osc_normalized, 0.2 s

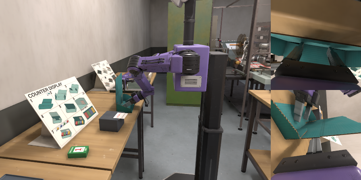R 538 -223 985, -3 98 -21, -1 20 98, 0. L 470 -112 901, 85 -4 -53, 5 100 0, 80. Base. Camera 178 1158 1374, 16 -95 -27, -99 -16 -3

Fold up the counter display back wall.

[0.000, 0.000, 0.000, 0.000, 0.000, 0.000, 0.99, 0.000, 0.000, 0.000, 0.000, 0.000, 0.000, -0.71, 0.000, 0.000, 0.000]
